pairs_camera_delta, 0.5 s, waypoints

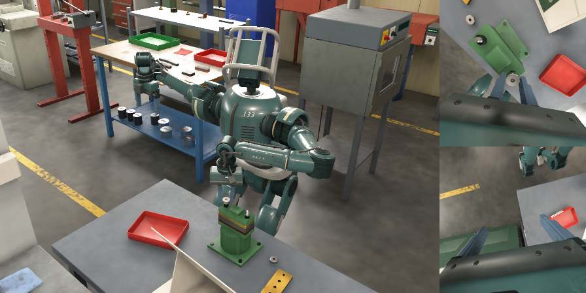R -303 -165 1697, 0 87 50, 76 33 -57, 110. L 23 183 1419, 0 87 49, -100 -2 4, 28. Base. Camera 1867, 0 -87 -50

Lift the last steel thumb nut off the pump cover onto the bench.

R: position x=+0 y=+0 z=+0 | L: position x=-1 y=-2 z=+1 rotation rx=+0.4 ry=-60.1 rz=-34.0 grip=-28 | base forward=+0 left=+0 turn_left=+0.0
